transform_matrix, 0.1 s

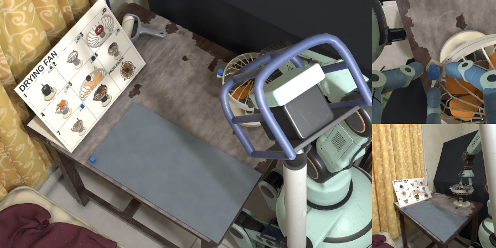R 194 -57 194, 0 0 -100, 83 -55 0, 32, tips 0 -24 147, 21 12 146, -21 12 146. Base. Camera -200 739 1664, 32 -35 -88, -76 -65 -2
matrix: 0.554 0.832 0.000 0.194 0.832 -0.554 0.001 -0.057 0.000 -0.001 -1.000 0.194; gripper: 0.032; thumb: 0.000 -0.024 0.147; index: 0.021 0.012 0.146; middle: -0.021 0.012 0.146
base: 0.000 0.000 0.000

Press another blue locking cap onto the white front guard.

matrix: 0.554 0.832 -0.001 0.194 0.832 -0.554 0.001 -0.057 0.000 -0.001 -1.000 0.202
